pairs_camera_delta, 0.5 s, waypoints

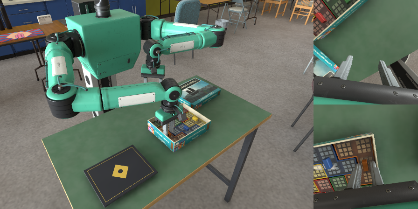R 51 114 908, 0 81 59, -79 36 -50, 21. L -17 -81 1064, 0 81 59, -99 -8 10, 60. Base. Camera 681, 0 -81 -59

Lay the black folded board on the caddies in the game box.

R: position x=-39 y=-10 z=-76 rotation rx=-0.1 ry=+6.8 rz=+4.9 grip=+11 | L: position x=-10 y=+22 z=-26 | base forward=+0 left=+0 turn_left=+0.0
